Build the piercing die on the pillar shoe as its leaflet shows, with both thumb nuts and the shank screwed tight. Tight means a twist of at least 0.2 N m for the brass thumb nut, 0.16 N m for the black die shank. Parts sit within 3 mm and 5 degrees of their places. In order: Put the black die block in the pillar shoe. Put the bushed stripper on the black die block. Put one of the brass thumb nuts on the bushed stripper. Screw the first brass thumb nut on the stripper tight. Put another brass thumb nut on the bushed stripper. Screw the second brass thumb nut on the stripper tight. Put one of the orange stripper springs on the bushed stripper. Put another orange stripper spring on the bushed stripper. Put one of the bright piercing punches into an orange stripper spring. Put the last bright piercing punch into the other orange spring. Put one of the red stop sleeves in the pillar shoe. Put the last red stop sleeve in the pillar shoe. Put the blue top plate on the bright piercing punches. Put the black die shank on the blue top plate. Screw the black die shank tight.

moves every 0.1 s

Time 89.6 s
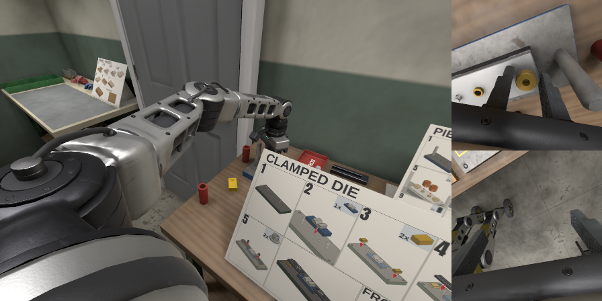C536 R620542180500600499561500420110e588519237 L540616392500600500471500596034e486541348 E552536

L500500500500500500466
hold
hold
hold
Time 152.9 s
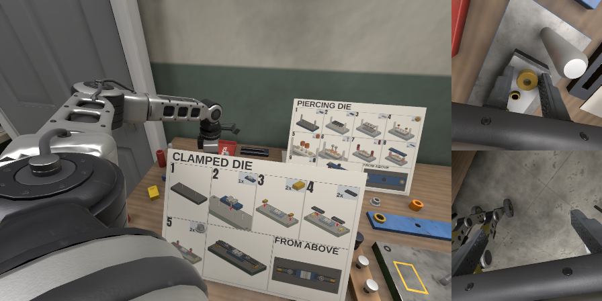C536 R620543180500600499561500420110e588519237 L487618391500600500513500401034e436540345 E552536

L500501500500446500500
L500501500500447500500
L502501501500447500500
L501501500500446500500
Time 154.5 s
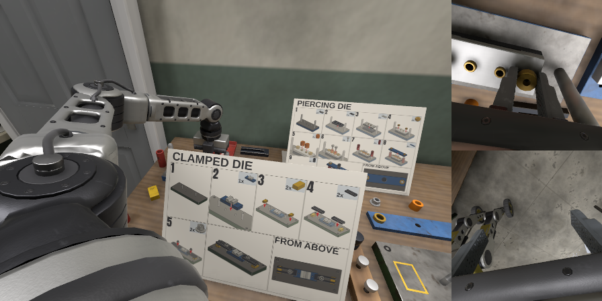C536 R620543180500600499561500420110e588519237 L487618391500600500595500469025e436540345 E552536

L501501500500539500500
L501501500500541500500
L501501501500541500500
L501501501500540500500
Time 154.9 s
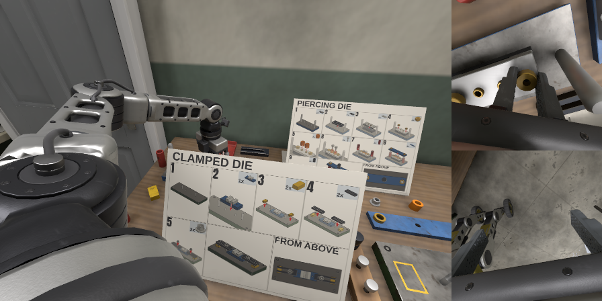C536 R620543180500600499561500420110e588519237 L487618391500600500562500422025e436540345 E552536

L500501501500537500500
L500501500500533500500
L499501500500531500500
L500501500500531500500e501498501
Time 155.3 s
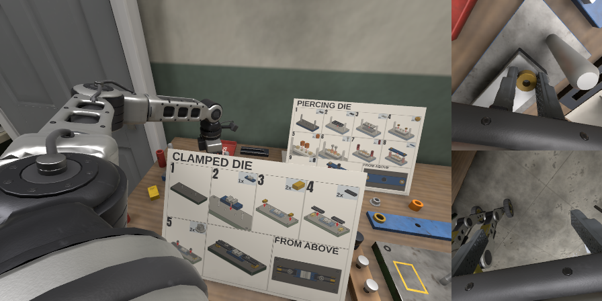C536 R620543180500600499561500420110e588519237 L487618391500600500520500402025e436540345 E552536

L500501501500532500500
L500501501500531500500
L500501501501524500500
L500501501501516500500
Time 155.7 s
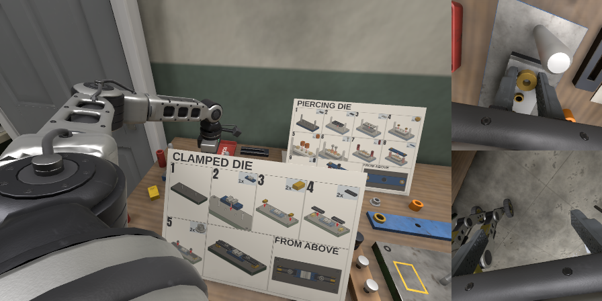C536 R620543180500600499560500420110e588519237 L487618391500600500483500401025e436540345 E552536

L500501501500511500500
L500501502500510500500
L500501502500510500500
L500501502500510500500
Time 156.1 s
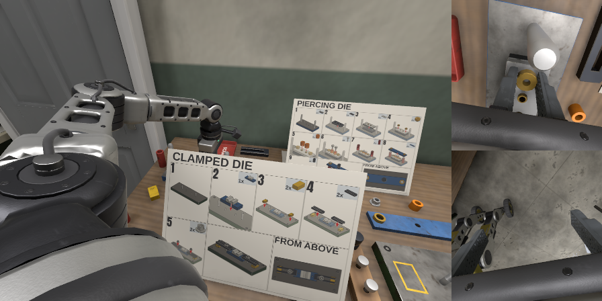C536 R620543180500600499561500420110e588519237 L487618391500600500469500405025e436540346 E552536

hold
hold
L501501502501502500500
hold
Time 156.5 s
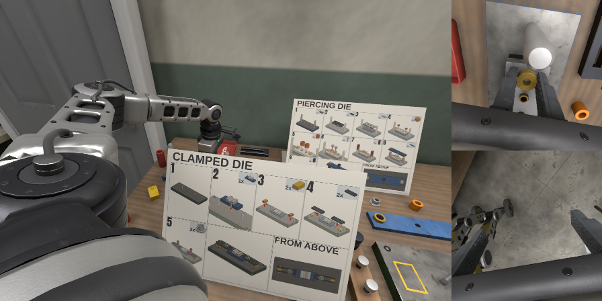C536 R620543180500600499561500420110e588519237 L487618391499600500466500406024e436540346 E552536

hold
L500501500500500500500
hold
hold
hold
L500500500
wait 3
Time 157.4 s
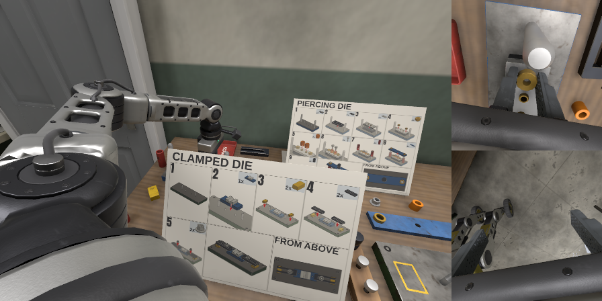C536 R620543180500600499561500420110e588519237 L487618391499600500466500406024e436540345 E552536

L500500500500500500516
hold
L501501501
hold
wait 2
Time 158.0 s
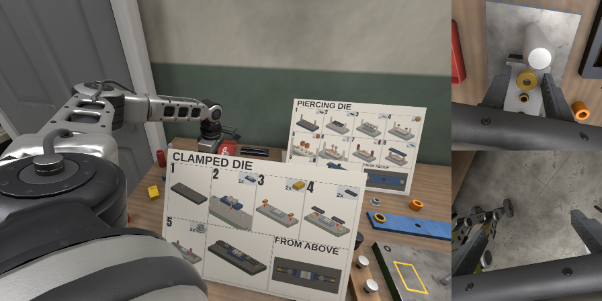C536 R620543180500600499561500420110e588519237 L487618391499600500466500406040e436540345 E552536

L500495501
L498488500
L492481494
L483479486500498500500
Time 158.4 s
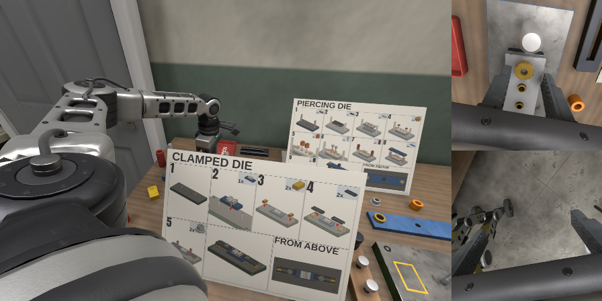C536 R620543180500600499561500420110e588519237 L485612389499600500466500406040e434539344 E552536

L469486479500497500500
L459496473500496500500
L455503469500496500500
L456506469500496500508
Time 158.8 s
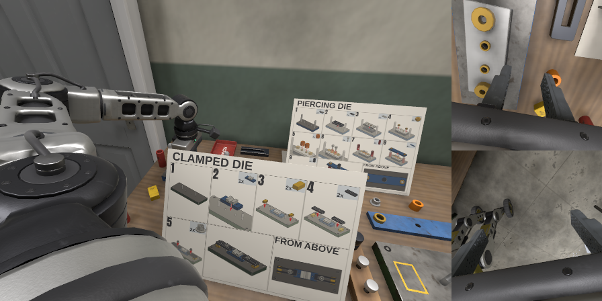C536 R620543180500600499561500420110e588519237 L468610378499600501471501404045e418534334 E552536

L462506472499497500500
L469506475499497500500e476494474
L479504482e484497481
L488502489
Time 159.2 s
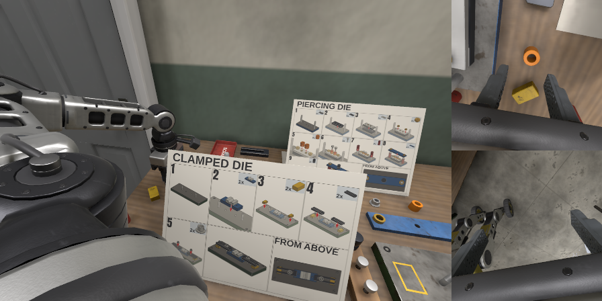C536 R620543180500600499560500420110e588519237 L456613369500600501475500403048e407531323 E552536

L494502495
L498501499500499500500
hold
hold
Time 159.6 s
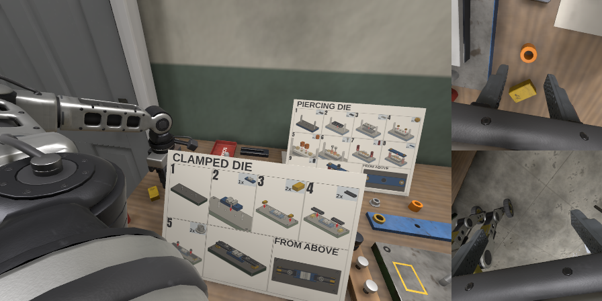C536 R620543180500600499561500420110e588519237 L455613368500600501476501403048e406531322 E552536

L502504500499500500493e501506501
L504511499e503507504
L505520499e506506508
L505527500e509504512
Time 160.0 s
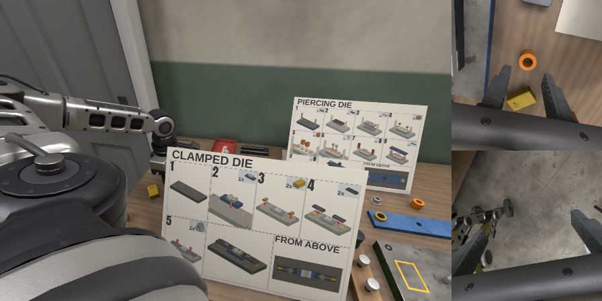C536 R620541180500600499561500420110e588518236 L456618368500600500476500403041e408531324 E552536

L504530500
L502526499
L500520498
L499513498
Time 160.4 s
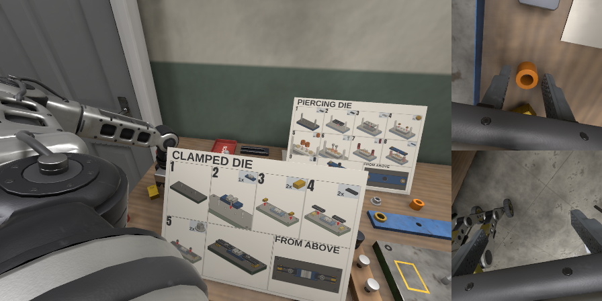C536 R620542180500600499561500420110e588518236 L457628367500600500476500403041e411533328 E552536

L499506499
L500502500
hold
L500500500
L500500500500500500460
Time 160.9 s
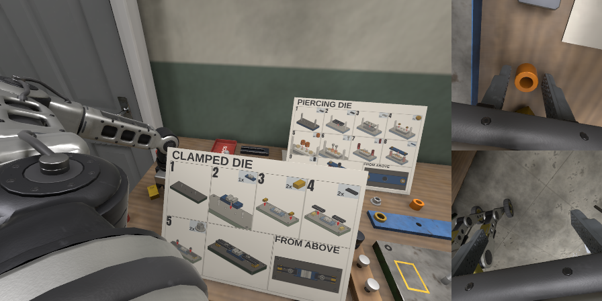C536 R620542180500600499561500420110e588518236 L457629367500600500476500403041e412533329 E552536

hold
hold
hold
hold
hold
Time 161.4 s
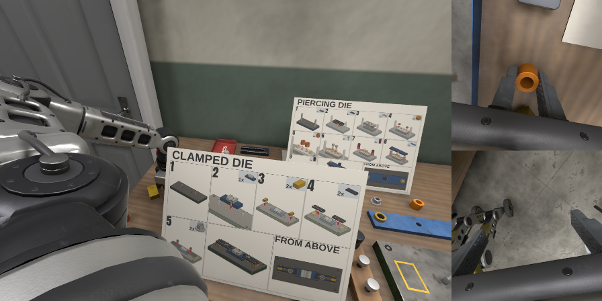C536 R620542180500600499561500420110e588518236 L457629367500600500476500403026e412533329 E552536

L500495500
L500489500
L500479500
L501469502
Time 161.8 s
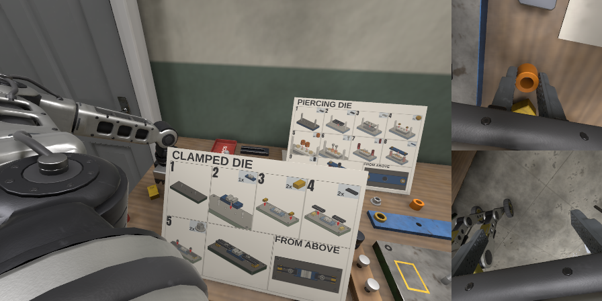C536 R620542180500600499561500420110e588518236 L457623367500600500476500403026e410532327 E552536

L503463509
L506461519
L510464530
L512469536
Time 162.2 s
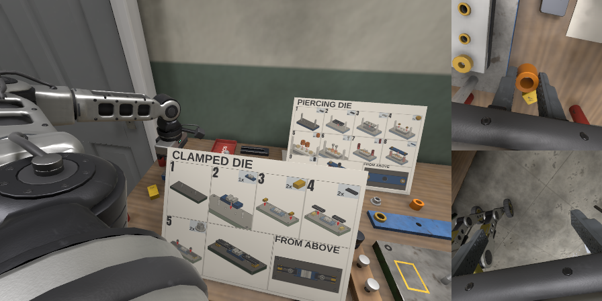C536 R620542180500600499561500420110e588518237 L460607377500600500476500403026e410532327 E552536

L513472537
L513473536
L512474532
L511478527
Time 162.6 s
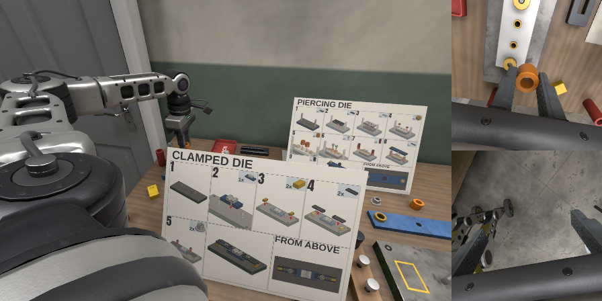C536 R620542180500600499561500420110e588518236 L466595391500600499476499403026e419534335 E552536

L508484520
L504491513
L501496506
L500499502
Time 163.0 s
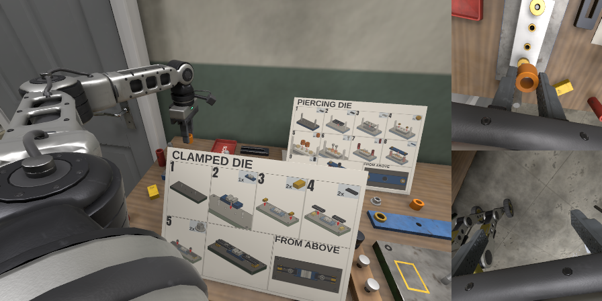C536 R620542180500600499561500420110e588518236 L467592396500600500476500403026e424535339 E552536

hold
hold
L501506500
L503513500
L506523499
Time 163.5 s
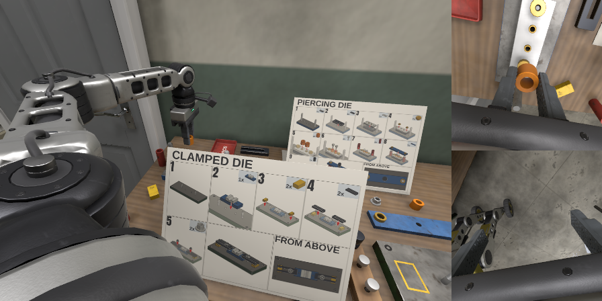C536 R620542180500600499561500420110e588518236 L468594396500600500476500403026e424535339 E552536

L508531499
L506534499
L502531500
L499523500501501500500
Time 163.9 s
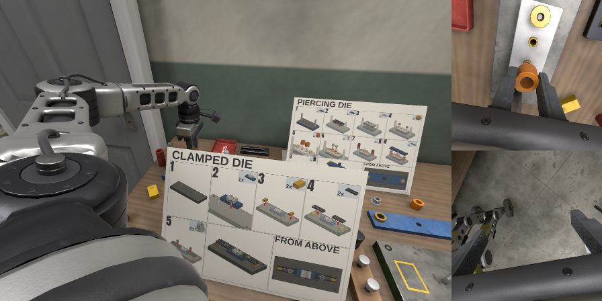C536 R620542180500600499561500420110e588518236 L470608395499600499476499403026e427537341 E552536

L498515500
L499507500
L500502500
hold
hold
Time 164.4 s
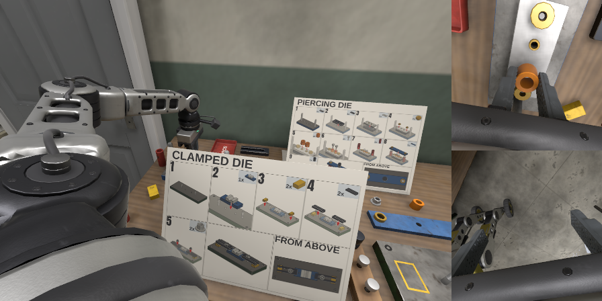C536 R620542180500600499561500420110e588518236 L470612396499600500475500403026e427537341 E552536

L499500499
L500501499
L500503499
L500505500499500500500
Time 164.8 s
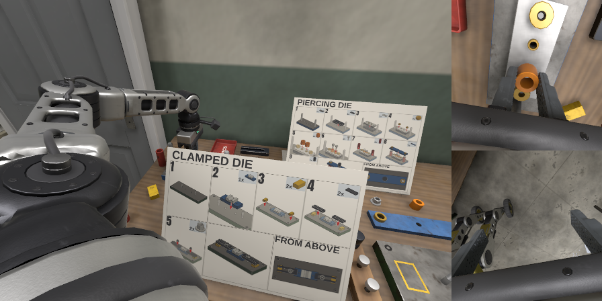C536 R620542180500600499561500420110e588518236 L470613395499600500475500403026e427537341 E552536

L500506500
L501505500
L501505500
hold
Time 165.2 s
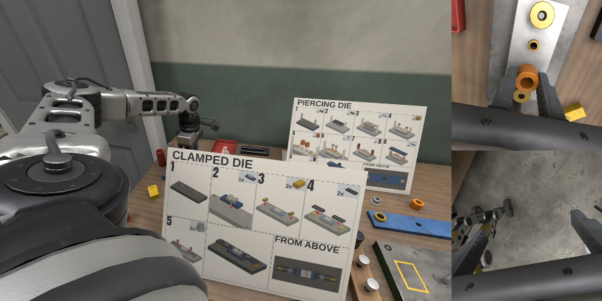C536 R620542180500600499561500420110e588518237 L470613396500600500475500403026e428538341 E552536

L500501501
hold
hold
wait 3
L500502500
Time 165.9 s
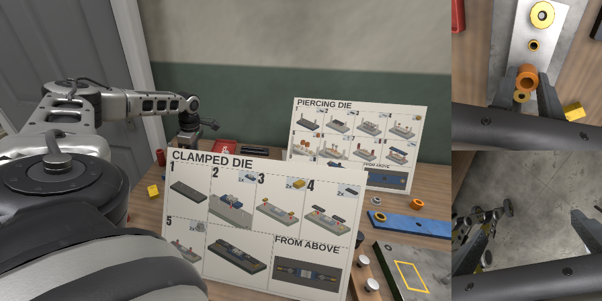C536 R620542180500600499561500420110e588518237 L470613395499600499475499403026e428538341 E552536

L500503500
hold
L501503500
hold
L501503499
L502504499
hold
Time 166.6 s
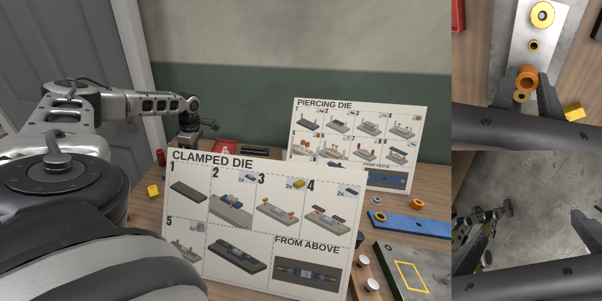C536 R620542180500600499561500420110e588518237 L470613396499600500475500403026e428538341 E552536

L502505499
hold
L502506500
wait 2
L502506499500500500500
hold
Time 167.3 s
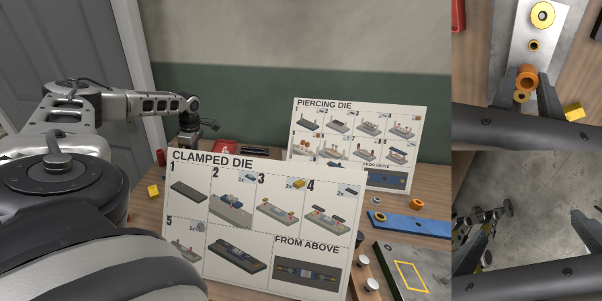C536 R620542180500600499561500420110e588518237 L470613396499600500475500403026e428538341 E552536

hold
L502505500
L502504499
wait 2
L502504498
L501504497
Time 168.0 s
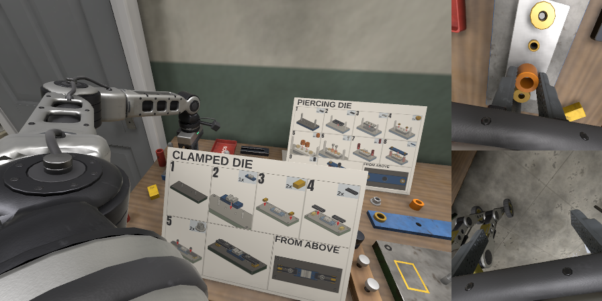C536 R620542180500600499561500420110e588518237 L470613395499600501475500403026e427538341 E552536

L502504497
L502505497
L502505498
L502506498
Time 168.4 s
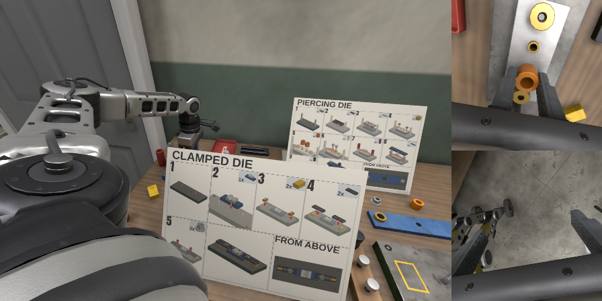C536 R620542180500600499561500420110e588518236 L470614395499600501475501403026e427538341 E552536

hold
hold
hold
L500500500500500500500
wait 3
L500500500500500500516
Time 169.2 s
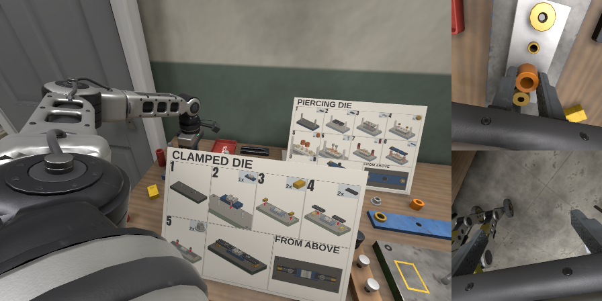C536 R620542180500600499561500420110e588518236 L470615395499600501475500403026e428538341 E552536

L501500499499500500500
L501501498
hold
L499500500
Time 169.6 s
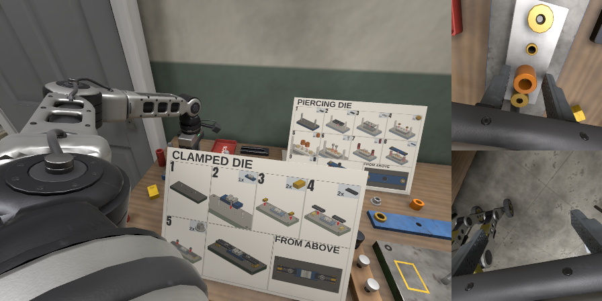C536 R620542180500600499561500420110e588518236 L470615395499600500475499403042e428538341 E552536

hold
hold
hold
L500494500
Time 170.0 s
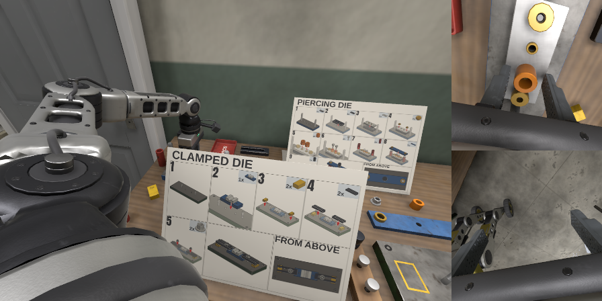C536 R620542180500600499561500420110e588518236 L470615395499600500475499403042e428538341 E552536

L500486499
L500474500500497500500
L500463500500493500500
L501458500500489500500
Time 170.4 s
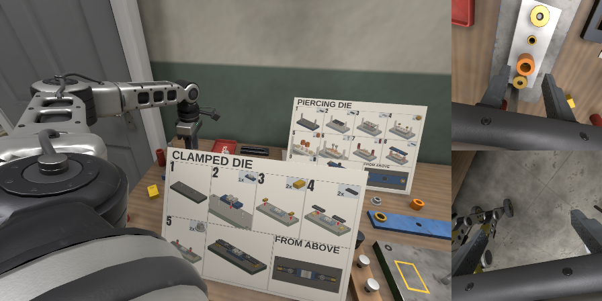C536 R620542180500600499561500420110e588518236 L470602395499600500482500402042e426536340 E552536

L502460499500488500506
L501471499500490500500
L500483500500494500500
L500492500
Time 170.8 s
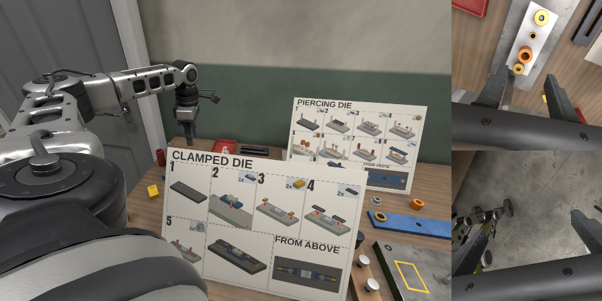C536 R620542180500600499561500420110e588518236 L470591394499600500494500400048e424535339 E552536

L500498500
hold
hold
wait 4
B500500497
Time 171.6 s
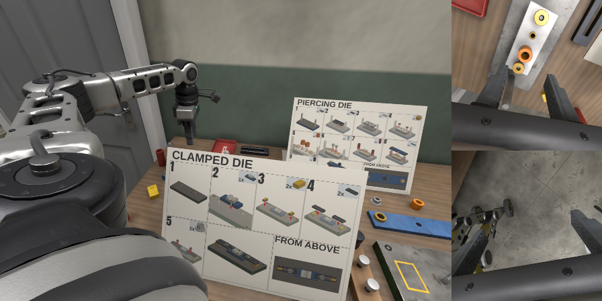C536 R620542180500600499561500420110e588518236 L471591394499600500494500400048e424535339 E552536

B500500490
L501500500 B500500479
R500500499 B500500468
L502500500 B500500458
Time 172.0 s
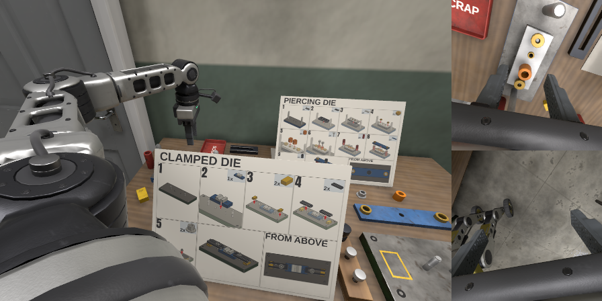C536 R620541180500600499561500420110e588518238 L471591394499600500494500400048e423535338 E552536

R500500499 B500500449
B500500440
R500500499 L501500500 B500500433
B500500427
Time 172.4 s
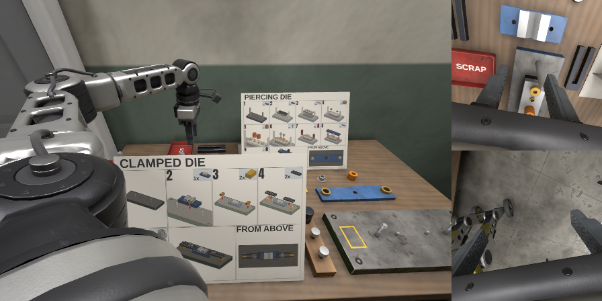C536 R620541180500600499561500420110e588518239 L471591394499600500494500400048e422535338 E552536

B500500423
B500500421
B500500420
B500500421
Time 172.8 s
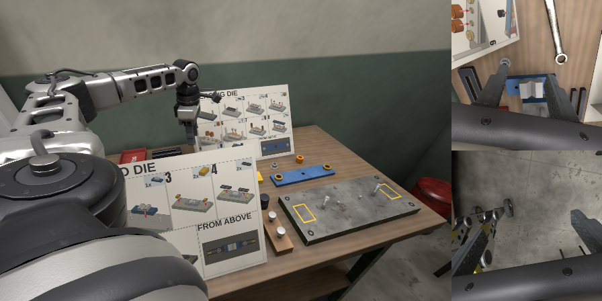C536 R620541180500600499561500420110e588518236 L471591394499600500494500400048e425535340 E552536

B500500423
B500500427
B500500433
B500500440
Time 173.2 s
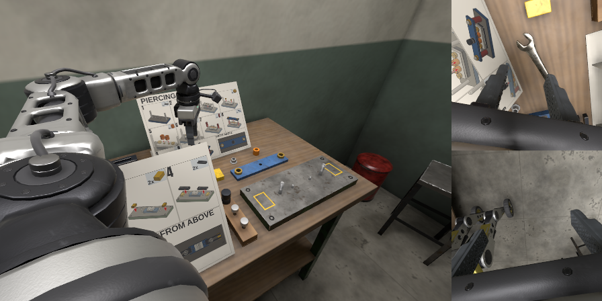C536 R620542180500600500561500420110e588518238 L471591394499600500494500400048e422535338 E552536

B500500447
L499500500 B500500456
B500500466
R500500501 B500500477
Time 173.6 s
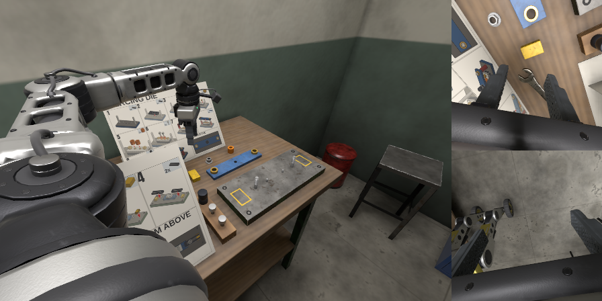C536 R620542180500600500561500420110e588518237 L471591394499600500494500400048e424535339 E552536

L499500500 B500500489
R500500502 L498500500 B504500497
B516500500
B531500501
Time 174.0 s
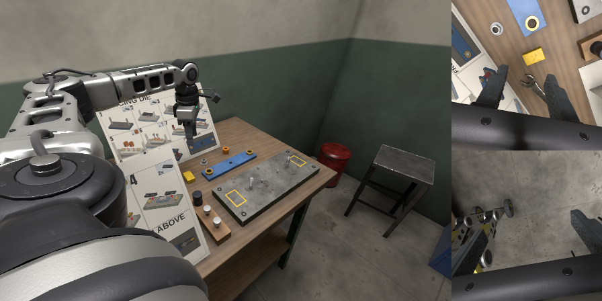C536 R620541180500600500560500420110e589518237 L471591395500600500494500400048e426535340 E552536

B545500501
B554500500
B559500500
B558500500
